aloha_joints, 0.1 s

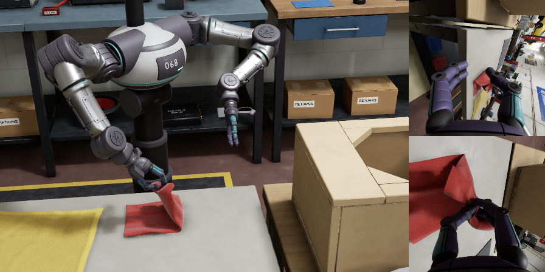R joints 142 51 -11 102 28 -27 -118, 351 -301 988, 45 49 -75, 50 56 66, 0, tips 0 -6 95, 8 1 95, -8 2 95. L joints 84 33 70 122 14 45 80, 351 -17 991, 59 -59 -55, 38 -39 84, 23, tips 0 18 96, 8 -17 96, -8 -17 97. Torso joints 404. Camera 1204 -1132 1760, -57 67 -47, 77 64 -2
[1.467, 0.583, 1.229, 2.130, 0.240, 0.791, 1.397, 0.28, 0.000, 0.018, 0.096, 0.008, -0.017, 0.096, -0.008, -0.017, 0.097, 2.486, 0.894, -0.194, 1.784, 0.488, -0.469, -2.064, 0.00, 0.000, -0.006, 0.095, 0.008, 0.001, 0.095, -0.008, 0.002, 0.095, 0.404]

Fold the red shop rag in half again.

[1.467, 0.584, 1.229, 2.130, 0.240, 0.791, 1.397, 0.28, 0.000, 0.018, 0.097, 0.008, -0.017, 0.096, -0.008, -0.018, 0.097, 2.447, 1.138, -0.166, 1.711, 0.440, -0.544, -2.205, 0.00, 0.000, 0.023, 0.069, 0.008, -0.023, 0.077, -0.008, -0.022, 0.078, 0.404]
